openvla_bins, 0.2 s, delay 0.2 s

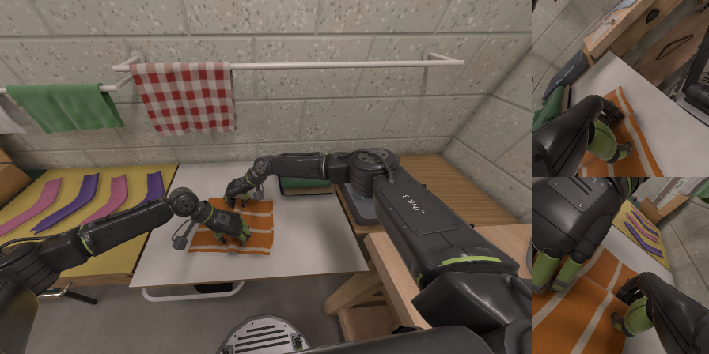R -106 109 699, -1 70 72, -100 -4 2, 26, tips 15 29 123, 21 70 125, 4 71 125, -12 70 122, -27 72 109. L -110 214 593, 0 70 71, -100 -2 3, 45, tips 15 -18 124, 21 -78 125, 4 -80 125, -13 -75 122, -28 -77 109. Base. Head -8 45. Camera 587, 0 -71 -71

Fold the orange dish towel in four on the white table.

128 128 128 128 128 128 124 128 125 128 128 129 127 128 128 128 128 128 128 128 128 128 128 128 128 128 128 128 73 128 132 129 128 128 128 128 129 128 128 130 128 128 132 128 128 128 128 128 128
